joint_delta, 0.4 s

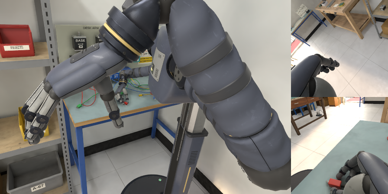R joints -38 38 31 84 102 -89 -57, 181 -417 14, -37 56 -74, 84 54 -1, 9, tips 16 30 124, 15 65 126, 6 44 75, -10 40 67, -22 39 60. L joints 4 82 44 112 88 -102 17, 389 470 481, 0 0 -100, -100 0 0, 96, tips 15 12 123, 21 -106 124, 4 -106 125, -13 -107 122, -28 -104 102. Torso joints 795. Base. Camera 360 731 666, -24 -86 -46, -97 22 9

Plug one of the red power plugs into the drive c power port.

R499499500499499500499491t499507500i500492500m500500500r500500499l500500500 L500501500500501501501500 B500500500
